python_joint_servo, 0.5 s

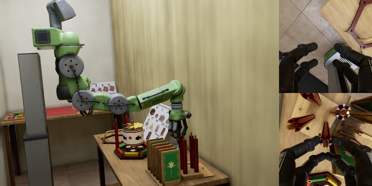R joints 8 13 53 40 130 135 -82, 586 -267 199, 0 0 -100, -92 -40 0, 17, tips 19 -15 146, 18 17 146, -18 5 146, -18 -6 145. L joints 70 -16 79 46 127 139 -168, 223 592 200, -1 0 -100, 71 -71 0, 30, tips 18 23 147, 18 -23 147, -18 -23 147, -18 23 147. Torso joints 755. Base. Camera -19 -1559 642, 30 94 -14, 95 -31 -6
right.servo_j([0.138, 0.226, 0.924, 0.703, 2.267, 2.349, -1.425])
right.gripper.move(0.017)
right.move_thumb(0.019, -0.015, 0.146)
right.move_index(0.018, 0.017, 0.146)
right.move_middle(-0.018, 0.005, 0.146)
right.move_ring(-0.018, -0.006, 0.145)
left.servo_j([1.225, -0.287, 1.370, 0.801, 2.216, 2.419, -2.937])
left.gripper.move(0.030)
left.move_thumb(0.018, 0.023, 0.147)
left.move_index(0.018, -0.023, 0.147)
left.move_middle(-0.018, -0.023, 0.147)
left.move_ring(-0.018, 0.023, 0.147)
torso.move(0.755)
base.move(0.000, 0.000, 0.000)

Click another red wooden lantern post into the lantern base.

right.servo_j([0.137, 0.235, 1.038, 0.644, 2.180, 2.471, -1.512])
right.gripper.move(0.002)
right.move_thumb(0.019, -0.001, 0.141)
right.move_index(0.018, -0.004, 0.137)
right.move_middle(-0.018, -0.015, 0.135)
right.move_ring(-0.018, 0.013, 0.136)
left.move_index(0.018, -0.023, 0.146)
left.move_middle(-0.018, -0.023, 0.146)
left.move_ring(-0.018, 0.023, 0.146)
